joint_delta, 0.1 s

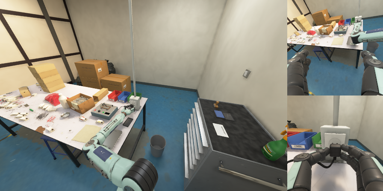R joints 13 105 -103 83 47 -3 152, 449 -935 106, -1 -99 -15, -100 1 -2, 30, tips 0 -26 176, 15 26 178, -15 26 178. L joints -16 -5 -8 135 54 37 -43, 475 46 422, 42 -76 -49, -91 -37 -21, 152, tips 0 92 177, 15 -91 178, -15 -91 178. Torso joints 505. Camera -1 -85 854, 27 -81 -53, -95 -32 0

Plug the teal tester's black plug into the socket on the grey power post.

R521506482477507510501485t500526489i500479493m500480493
